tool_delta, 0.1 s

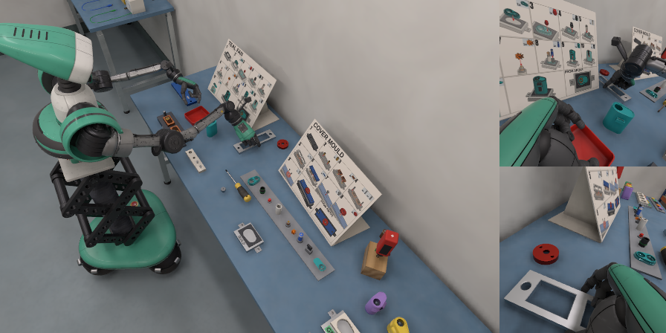R 38 1221 1161, 33 92 21, 53 0 -85, 39, tips 15 8 125, 15 82 125, 6 44 74, -10 40 66, -21 39 59. L -276 1143 1356, 14 61 -78, -98 -1 -19, 30, tips 15 -16 124, 15 -78 125, 6 -43 74, -10 -40 66, -21 -39 60. Base. Camera 1237, 1 77 63, 100 -1 0

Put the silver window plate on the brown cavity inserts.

R500500500500500500483t500508500i500491500m500500499r500500499l500501500 L500500500500500500501t500500500i500500500m500500500r500500500l501500499
